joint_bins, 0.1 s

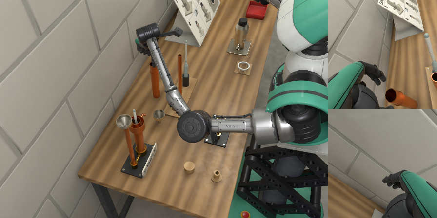R joints 97 44 -47 92 -116 104 -146, 565 -238 371, 0 0 -100, 100 0 0, 96, tips 15 -12 123, 21 106 124, 4 106 125, -13 107 122, -28 104 102. L joints 77 13 -42 78 64 -87 -12, 583 -19 214, 0 0 -100, -50 87 0, 52, tips 15 -14 124, 24 -80 125, 6 -80 125, -10 -40 66, -21 -39 59. Torso joints 230. Camera 185 830 1009, 26 -59 -76, -94 -35 -5

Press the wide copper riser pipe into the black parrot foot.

128 128 128 128 128 128 128 255 128 128 128 128 128 128 128 128 128 128 128 128 128 128 128 125 128 127 129 127 130 128 137 128 128 128 128 128 128 128 128 128 128 128 128 128 128 128 128
